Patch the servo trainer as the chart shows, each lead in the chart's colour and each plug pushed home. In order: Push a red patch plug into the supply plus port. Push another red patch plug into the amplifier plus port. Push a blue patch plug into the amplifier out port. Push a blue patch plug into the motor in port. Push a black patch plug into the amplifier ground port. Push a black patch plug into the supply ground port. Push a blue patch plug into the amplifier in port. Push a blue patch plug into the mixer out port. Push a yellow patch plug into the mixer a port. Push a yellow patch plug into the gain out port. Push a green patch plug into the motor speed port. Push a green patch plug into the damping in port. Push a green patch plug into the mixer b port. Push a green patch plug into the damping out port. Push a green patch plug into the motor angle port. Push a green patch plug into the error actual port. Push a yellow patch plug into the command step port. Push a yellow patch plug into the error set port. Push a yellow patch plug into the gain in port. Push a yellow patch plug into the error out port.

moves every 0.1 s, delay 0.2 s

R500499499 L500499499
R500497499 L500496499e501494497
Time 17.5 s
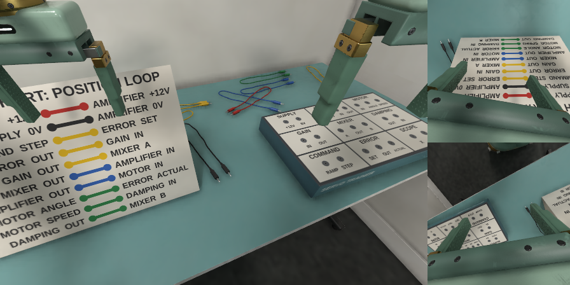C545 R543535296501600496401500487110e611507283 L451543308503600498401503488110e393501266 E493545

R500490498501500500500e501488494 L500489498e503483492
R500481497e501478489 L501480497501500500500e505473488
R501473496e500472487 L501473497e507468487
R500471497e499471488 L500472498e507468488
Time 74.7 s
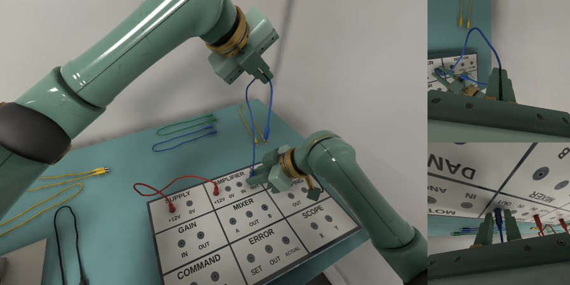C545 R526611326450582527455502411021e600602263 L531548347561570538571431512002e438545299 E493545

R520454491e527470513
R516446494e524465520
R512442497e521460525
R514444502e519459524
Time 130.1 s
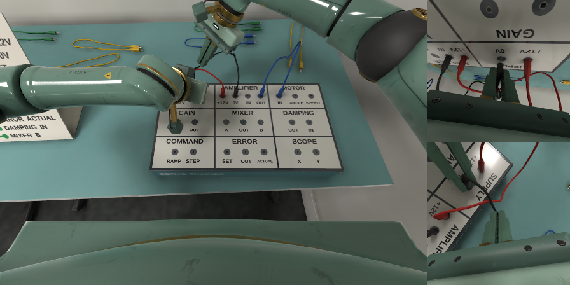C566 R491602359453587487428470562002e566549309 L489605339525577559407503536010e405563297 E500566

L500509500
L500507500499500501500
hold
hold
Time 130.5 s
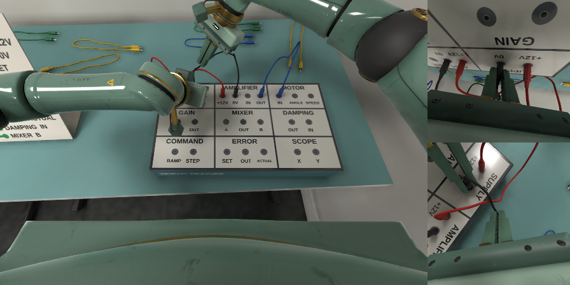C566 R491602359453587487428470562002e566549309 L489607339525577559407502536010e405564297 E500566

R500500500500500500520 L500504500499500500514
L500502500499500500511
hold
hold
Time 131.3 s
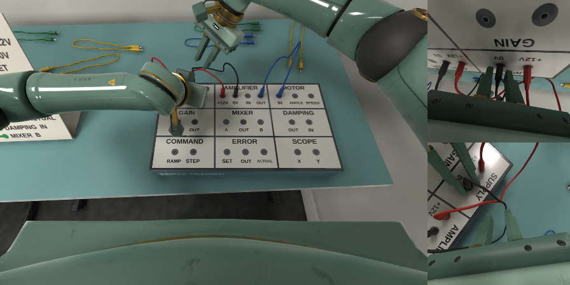C566 R491602359453587487428470562022e566549309 L489607339525577559407503536021e405564296 E500566

hold
hold
R501499500
hold
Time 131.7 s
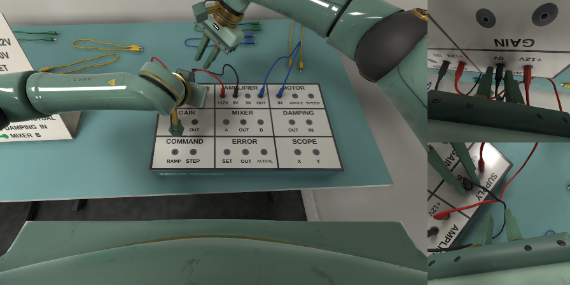C566 R491602359453587487428470563022e566549309 L489607339525577559407503536021e405564296 E500566

hold
hold
hold
hold
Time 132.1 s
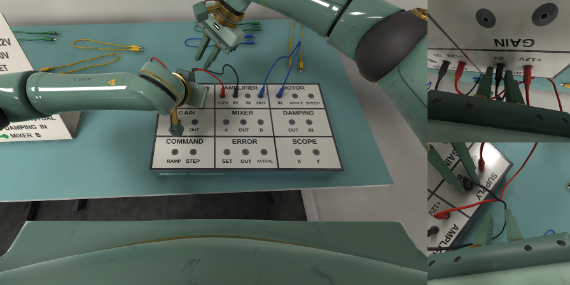C566 R491602359453587487428470563022e566549309 L489607339525577559407503536021e405564296 E500566

R506488501 L497490491
R513475503 L494480482
R518461502500501500500 L492468478e491483501
R520454501500503499500 L491460478e492476504
R522453502499508496500 L493454482500500501500
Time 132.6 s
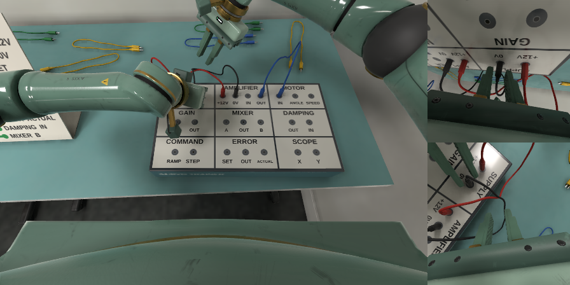C566 R495595360453587487428470563022e571545309 L487602334525577559407503536021e402561296 E500566

R524458503498513494500 L495451487
R530470505498515494500 L499449491
R538482506498516493500 L503448493499500501500
R543489507497517493500 L510450496
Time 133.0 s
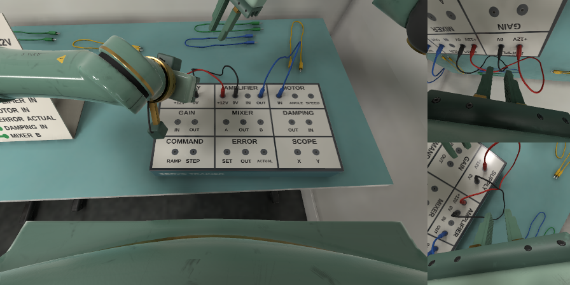C566 R505577361457590492436475572022e579533309 L484583327525577559407502536021e401548300 E500566

R544490509496518493500 L518453498
R543490508495517493500 L530463498499500500500
R542489507495517493500 L540473498498500501500
R542489505495517494500 L545480496
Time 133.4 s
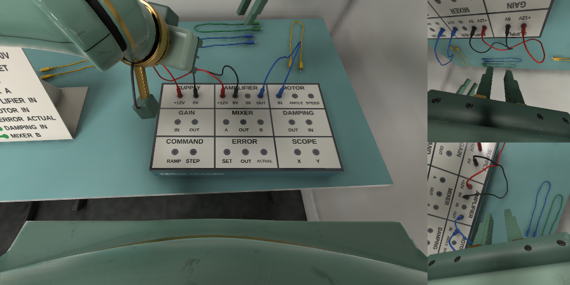C566 R523573365464593498454484587022e587527306 L490563326524578558407502536021e410531305 E500566

R541490504495517495500 L546483494499500500500
R537496503495516495500 L543484495499500500500
R530503502496514495500 L538486498499501500500e539488503
R520511502497510496500 L531488500499501500500e530495502
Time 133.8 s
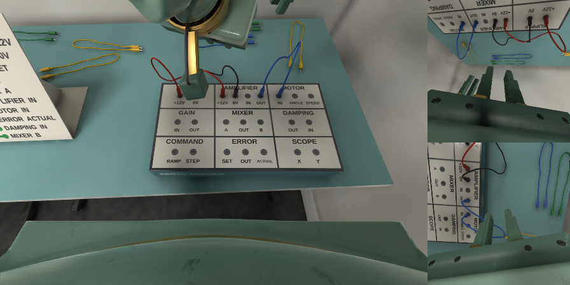C566 R541569367471596499476494597022e592523303 L508555324523579556407502536021e430520309 E500566

R510515501498506498500 L523491500
R503511500 L512495500
R500504499499501500500
L500499499
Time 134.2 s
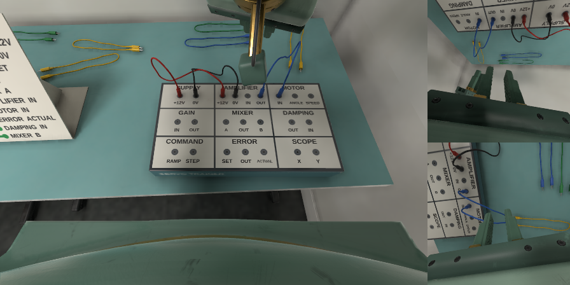C566 R549574367475597498489499599022e594524302 L520551324523580555407502536021e440517309 E500566

hold
hold
B501500501
R500499499 B504502502
